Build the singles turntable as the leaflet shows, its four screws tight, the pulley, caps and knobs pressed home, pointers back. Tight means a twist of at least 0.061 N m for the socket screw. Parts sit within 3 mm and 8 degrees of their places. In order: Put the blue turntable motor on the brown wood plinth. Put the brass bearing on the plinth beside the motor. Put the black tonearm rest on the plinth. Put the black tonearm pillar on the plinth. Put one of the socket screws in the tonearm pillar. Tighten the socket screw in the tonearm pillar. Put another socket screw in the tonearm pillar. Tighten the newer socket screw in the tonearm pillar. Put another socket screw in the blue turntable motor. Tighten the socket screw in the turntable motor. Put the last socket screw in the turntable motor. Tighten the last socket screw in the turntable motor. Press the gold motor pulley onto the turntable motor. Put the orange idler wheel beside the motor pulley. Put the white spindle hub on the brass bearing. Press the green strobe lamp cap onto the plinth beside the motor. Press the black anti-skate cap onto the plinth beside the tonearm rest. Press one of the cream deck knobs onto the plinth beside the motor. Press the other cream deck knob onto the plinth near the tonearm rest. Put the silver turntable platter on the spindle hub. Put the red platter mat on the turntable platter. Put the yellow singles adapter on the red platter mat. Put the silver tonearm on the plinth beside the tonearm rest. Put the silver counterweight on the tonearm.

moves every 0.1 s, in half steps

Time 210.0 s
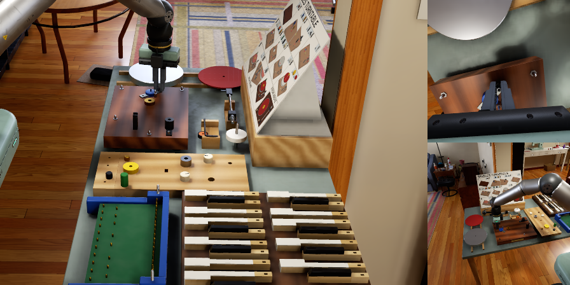C531 R470716681500600500597500477007e418612623

R507502499500616500500
R507502496500616500500
R506502494500616500500
R504502493500618500500
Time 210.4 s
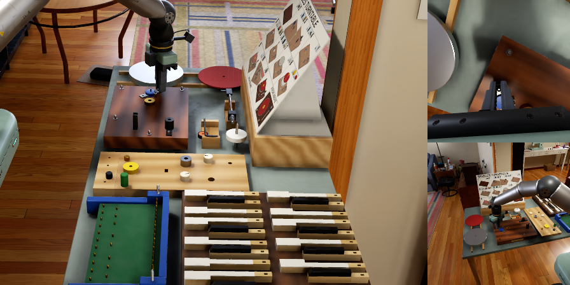C531 R471716680499600500544501410007e414612627

R503502491499618499500e470504524
R503502491499608499500e470506524
R501502493499566499500
R501502496500524500500
